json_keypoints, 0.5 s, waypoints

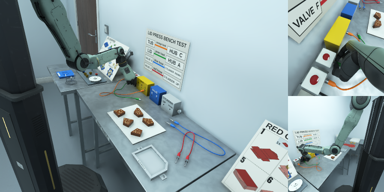R 656 -107 34, 50 16 -85, -39 -83 -39, 0, tips 20 42 129, 24 67 132, 8 54 76, -14 52 67. Base. Camera -462 -765 641, 79 38 -49, 48 -88 8
{"arm": {"points": [596.2, -126.4, 135.6, 660.3, -99.0, 37.5, 652.4, -115.7, 29.7], "thumb": [20.4, 42.0, 128.8], "index": [24.3, 67.4, 132.2], "middle": [8.4, 53.7, 76.2], "ring": [-13.8, 51.5, 67.3]}, "base": [0.0, 0.0, 0.000]}

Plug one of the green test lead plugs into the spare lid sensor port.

{"arm": {"points": [602.7, -126.6, 137.9, 667.1, -99.2, 39.9, 659.2, -115.9, 32.1], "thumb": [27.2, 68.9, 111.8], "index": [31.3, 40.4, 111.2], "middle": [8.4, 53.7, 76.1], "ring": [-13.9, 51.5, 67.2]}, "base": [-0.1, 0.0, 0.000]}
